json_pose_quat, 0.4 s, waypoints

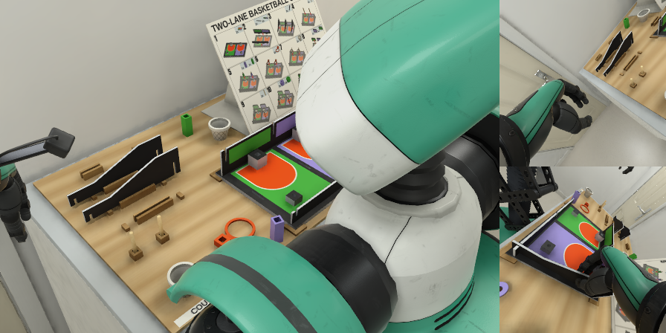R 460 -489 67, 0 5 -100, 2 100 5, 6, tips 14 37 125, 21 58 126, 4 58 125, -10 40 66, -22 39 60. L 445 279 243, 0 0 -100, -94 34 0, 24, tips 15 -27 124, 24 -67 125, 6 -66 125, -10 -40 66, -22 -40 59. Base. Camera -110 368 707, 57 -54 -62, -69 -72 0
{"right": {"position": [0.460, -0.489, 0.067], "rotation": [0.002, -0.011, -1.000, -0.023], "gripper": 0.006, "thumb": [0.014, 0.037, 0.125], "index": [0.021, 0.058, 0.126], "middle": [0.004, 0.058, 0.125], "ring": [-0.010, 0.040, 0.066], "little": [-0.022, 0.039, 0.060]}, "left": {"position": [0.445, 0.279, 0.243], "rotation": [0.001, -0.575, 0.818, -0.002], "gripper": 0.024, "thumb": [0.015, -0.027, 0.124], "index": [0.024, -0.067, 0.125], "middle": [0.006, -0.066, 0.125], "ring": [-0.010, -0.040, 0.066], "little": [-0.022, -0.040, 0.059]}, "base": [0.000, 0.000, 0.000]}

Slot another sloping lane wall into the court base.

{"right": {"position": [0.460, -0.489, 0.074], "gripper": 0.026, "thumb": [0.015, 0.026, 0.125], "index": [0.023, 0.067, 0.126], "middle": [0.006, 0.067, 0.125], "ring": [-0.010, 0.040, 0.065], "little": [-0.021, 0.039, 0.060]}, "left": {"position": [0.444, 0.279, 0.243], "gripper": 0.025, "index": [0.024, -0.066, 0.125], "little": [-0.021, -0.040, 0.059]}}
